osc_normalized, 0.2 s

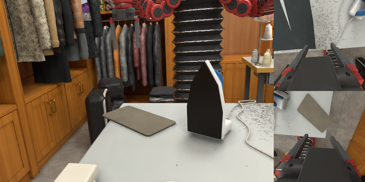R 647 -298 1088, 0 0 -100, 0 -100 0, 80. L 656 279 1028, 0 0 -100, 0 -100 0, 80. Camera 1569 -66 1179, -94 -21 -28, -20 98 -7

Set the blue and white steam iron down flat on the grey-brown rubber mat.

[0.002, 0.005, -0.001, 0.000, 0.000, 0.000, -1.00, 0.000, 0.000, 0.000, 0.000, 0.000, 0.000, -1.00]
